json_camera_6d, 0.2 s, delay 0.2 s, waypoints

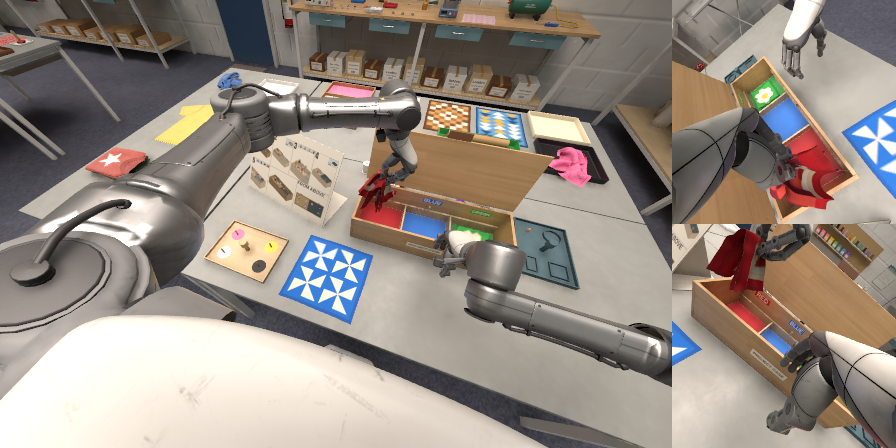R 299 100 639, 0 58 82, 21 -80 56, 71, tips 11 7 134, 25 94 135, 6 94 136, -11 95 131. L 160 -137 700, -35 44 82, -88 -47 -12, 0, tips 16 -36 135, 25 -51 135, 6 -52 136, -11 -52 132. Base. Head 20 54. Camera 742, 0 -58 -82
{"right": {"position": [0.299, 0.100, 0.639], "rotation": [-0.978, -0.170, 0.125, 0.211, -0.799, 0.564], "gripper": 0.071, "thumb": [0.011, 0.007, 0.134], "index": [0.025, 0.094, 0.135], "middle": [0.006, 0.094, 0.136], "ring": [-0.011, 0.095, 0.131]}, "left": {"position": [0.160, -0.137, 0.700], "rotation": [-0.330, 0.765, -0.554, -0.876, -0.466, -0.122], "gripper": 0.000, "thumb": [0.016, -0.036, 0.135], "index": [0.025, -0.051, 0.135], "middle": [0.006, -0.052, 0.136], "ring": [-0.011, -0.052, 0.132]}, "base": [0.000, 0.000, 0.000], "head": [0.351, 0.951]}

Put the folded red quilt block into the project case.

{"right": {"position": [0.299, 0.100, 0.638], "rotation": [-0.978, -0.170, 0.124, 0.210, -0.799, 0.564], "gripper": 0.070, "thumb": [0.012, 0.008, 0.134], "index": [0.025, 0.095, 0.135], "middle": [0.006, 0.095, 0.135], "ring": [-0.011, 0.094, 0.131]}, "left": {"position": [0.156, -0.127, 0.757], "rotation": [-0.327, 0.768, -0.551, -0.811, -0.527, -0.253], "gripper": 0.000, "thumb": [0.019, -0.063, 0.125], "index": [0.022, -0.040, 0.130], "middle": [0.006, -0.044, 0.132], "ring": [-0.011, -0.052, 0.132]}, "base": [0.000, 0.000, 0.000], "head": [0.350, 0.947]}
